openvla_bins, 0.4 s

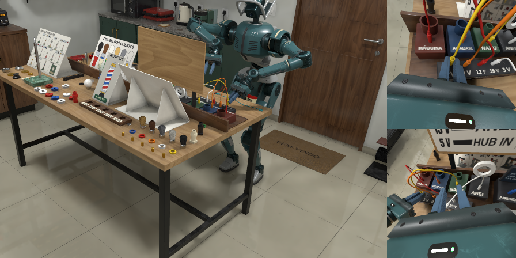R 83 -331 2146, -29 87 -40, -94 -19 28, 26. L 204 -161 2097, -69 71 -14, -55 -39 74, 10. Base. Camera 872, 4 -89 -44

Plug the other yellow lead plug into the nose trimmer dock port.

130 127 130 127 127 128 59 128 130 129 128 128 128 0 128 128 128
